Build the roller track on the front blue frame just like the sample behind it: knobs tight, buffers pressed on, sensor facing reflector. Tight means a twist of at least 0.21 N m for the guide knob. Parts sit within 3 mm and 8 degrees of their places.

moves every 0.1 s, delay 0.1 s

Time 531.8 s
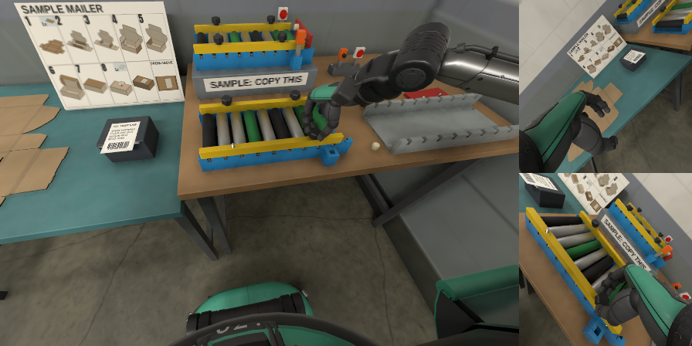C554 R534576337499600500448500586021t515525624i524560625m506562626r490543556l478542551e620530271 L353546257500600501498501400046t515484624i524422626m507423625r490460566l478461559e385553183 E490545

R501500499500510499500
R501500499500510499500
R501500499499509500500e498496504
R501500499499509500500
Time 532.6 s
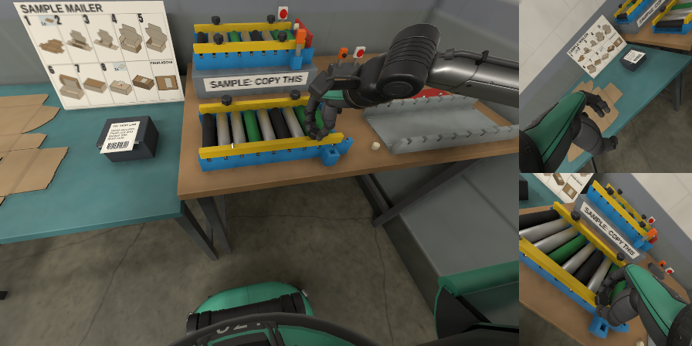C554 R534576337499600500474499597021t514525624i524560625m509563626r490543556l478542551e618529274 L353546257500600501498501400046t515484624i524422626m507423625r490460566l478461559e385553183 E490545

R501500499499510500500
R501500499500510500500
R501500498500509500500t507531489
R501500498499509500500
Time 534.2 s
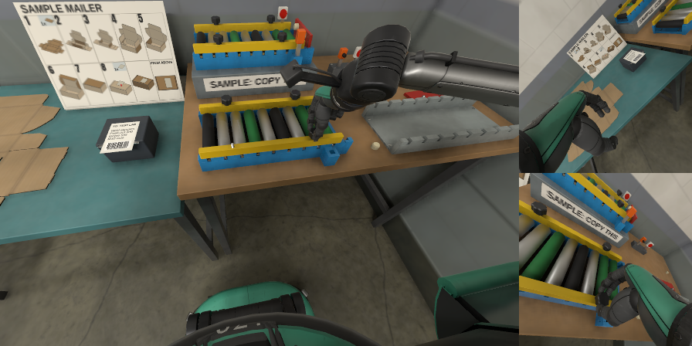C554 R534576337500600501510499599020t514526624i524560625m505563626r490543556l478542551e613528281 L352546257500600501498501400046t515484624i524422626m507423625r490460566l478461559e385553183 E490545

R500500498499503500500t509531489m500480490
R501500498499503500500
R501500498500503500500
R500500497500504499500
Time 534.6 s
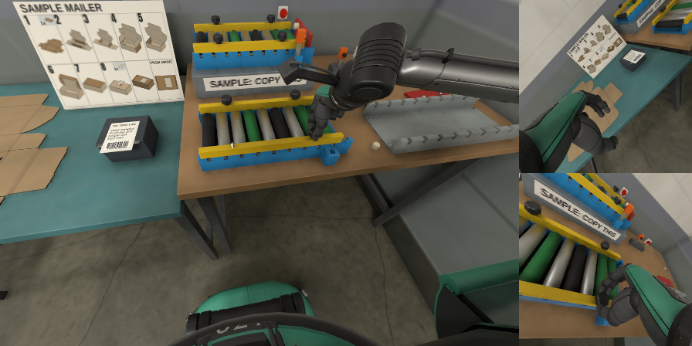C554 R535575337499600500514500599021t514525624i524560625m509563626r490543556l478542551e612527282 L353546257500600501498501400046t515484624i524422626m507423625r490460566l478461559e385553182 E490545

R500500497499504499500
R500500498499503500500
R500500498499503500500
R500500497499503500500
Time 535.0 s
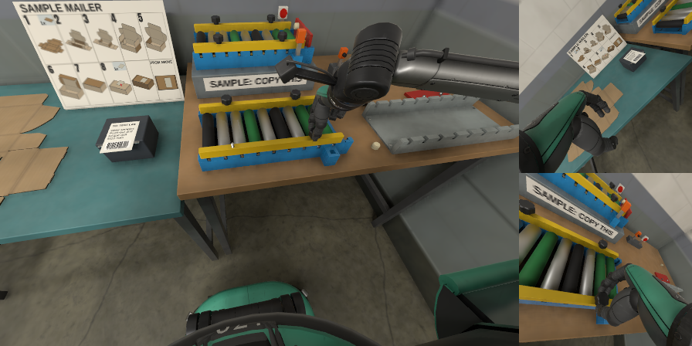C554 R535575337500600500519500598021t514525624i525560625m509563626r490543556l478542551e611527283 L353546257500600501498501400046t515484624i524422626m507423625r490460566l478461559e385553182 E490545

R500500497499503500500t510531488
R500500497500504500500
R500500497500504500500
R500500497499503500500
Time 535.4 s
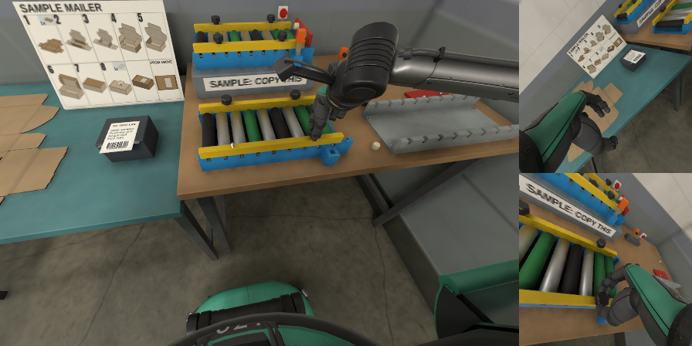C554 R535575337500600501524500597021t515526624i525560625m509563626r490543556l478542551e610527284 L353546257500600501498501400046t515484624i524422626m507423625r490460566l478461559e385553182 E490545

R500500498499503500500
R500500498499504499500
R500500497499504499500
R500500497499503500500
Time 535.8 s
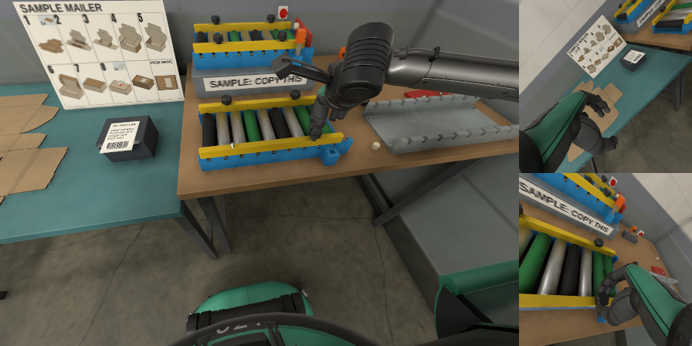C554 R535575337500600500528500596021t515526624i525560625m509563626r490543556l478542551e609527285 L353546257500600501498501400046t515484624i524422626m507423625r490460566l478461559e385553182 E490545

R500500497499503500500t511531488m496479489
R500500497500504500500
R499500497500504500500
R499500497499503500500
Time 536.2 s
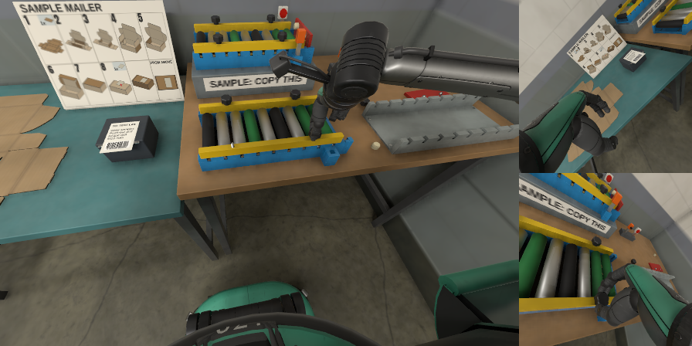C554 R535575337500600501533500594021t516525624i525560625m512563625r490543556l478542551e608527286 L352546257500600501498501400046t515484624i524422626m507423625r490460566l478461559e385553182 E490545

R498500498499503500500
R498500497499503500500i496484494m493478489
R499500497499503500500
R499500497499503500500
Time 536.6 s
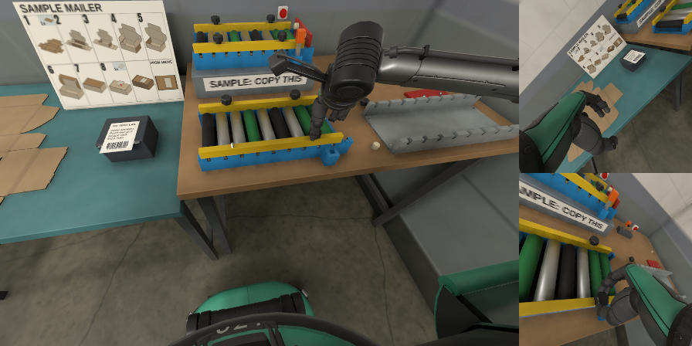C554 R535575337500600500537500593021t516525624i525560625m512563625r490543556l478542551e607527287 L352546257500600501498501400046t515484624i524422626m507423625r490460566l478461559e385553182 E490545

R499500497499504500500t511532488
R499500497499506500500
R498500498500508500500
R500499499500499500500
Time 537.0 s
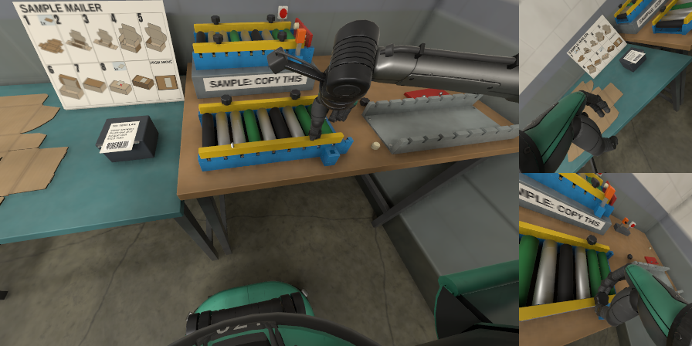C554 R535575337500600500542500591021t516525624i525560625m511563626r490543556l478542551e606526288 L352546257500600501498501400046t515484624i524422626m507423625r490460566l478461559e385553182 E490545

hold
hold
hold
hold
Rt508525492i497489496m494481491
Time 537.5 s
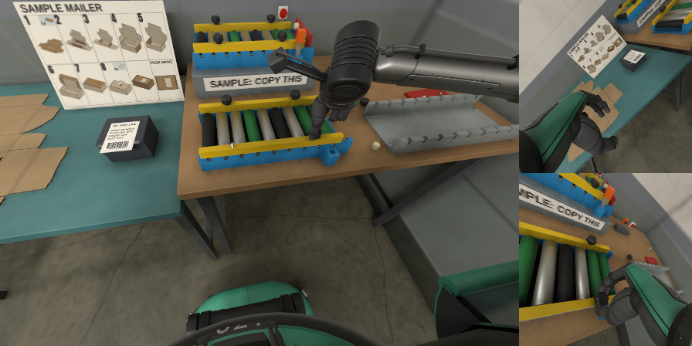C554 R535575337500600501541500591021t518525624i524560625m511563625r490543556l478542551e607527288 L352546257500600501498501400046t515484624i524422626m507423625r490460566l478461559e385553182 E490545

Rt503509498i499496499m498494498
Rt500499500i500501500m501500500
Rt500499500i500501500m504502500
Rt501498500i500501500m502502500
